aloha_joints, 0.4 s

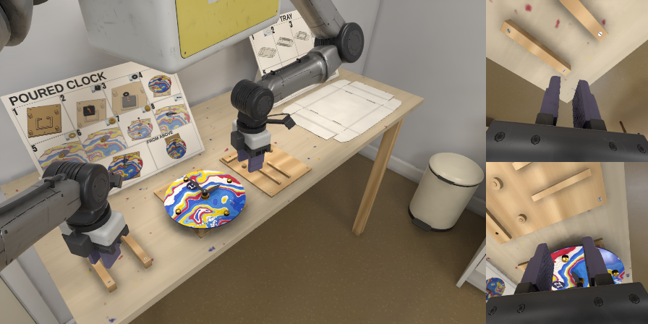R joints -31 38 -72 131 -19 -87 11, -46 -122 88, 0 1 -100, -91 42 0, 40. L joints -48 56 -37 137 0 -69 -10, 19 271 95, 0 0 -100, -96 -29 0, 20. Torso joints 543. Base. Camera -399 448 624, 43 -65 -63, -83 -56 1
[-0.846, 0.975, -0.640, 2.398, -0.007, -1.207, -0.167, 0.21, -0.540, 0.657, -1.259, 2.287, -0.334, -1.516, 0.188, 0.42, 0.543, 0.000, 0.000, 0.000]

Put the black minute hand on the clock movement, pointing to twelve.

[-0.847, 0.975, -0.640, 2.400, -0.008, -1.209, -0.166, 0.21, -0.592, 0.935, -1.307, 2.309, -0.386, -1.310, 0.232, 0.42, 0.543, 0.000, 0.000, 0.000]
